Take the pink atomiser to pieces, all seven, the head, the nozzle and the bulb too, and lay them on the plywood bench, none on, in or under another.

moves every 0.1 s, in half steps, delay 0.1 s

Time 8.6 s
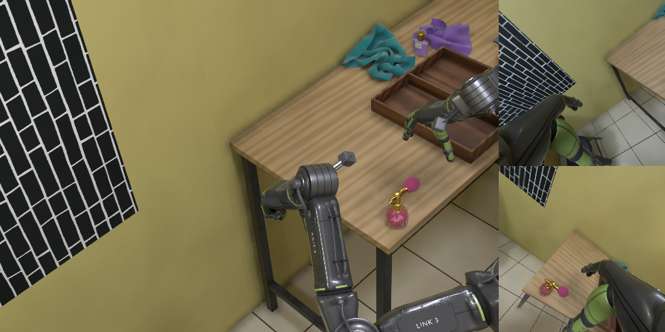C543 R568797572500600500434501575096t515488623i524605624m506606625r490540570l478538562e642761604 L489793521500600500566500425096t515512623i524395624m506394625r490460566l479461560e513790442

R503502503497500503500t500501500m500499500r500500498 L512502507501500498500t500499500i500501500m500501500
R504506506496500505500r500500499l500500499 L518506514
R505510508495500507500i500498501 L524510520503500497500i500503501
R507514509492500510500t500501501m500498500 L532514528503500497500t500498501i500501501m500503500
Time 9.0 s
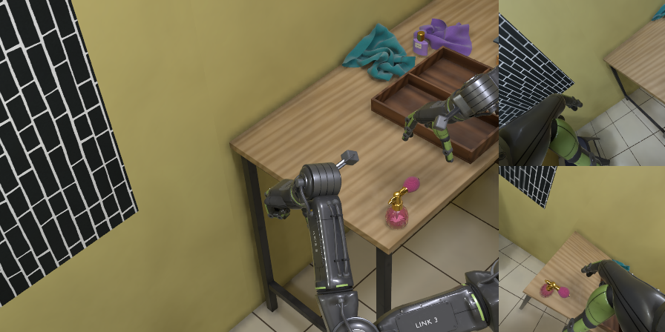C543 R568799573498600497434500575096t515489623i524605624m506606625r490540567l479539560e643763605 L491795523501600500566499425096t515511623i524396624m506395625r490460566l479461560e513791443

R508518512489500511500t500503501i500497501m500497500 L539518532504500495500t500496501i500503501m501500500
R509522516489500513500 L548522536507500494500t500491502i500505501m500502500r500500499
R506524517487500516500i500498500m501500500 L553526540507500494500t500495501i500503500m500505500r500500499
R505526519485500518500t500508502i500496501m500496500r500500499l500500499 L552528542507500494500i500499499m500505500r500501500
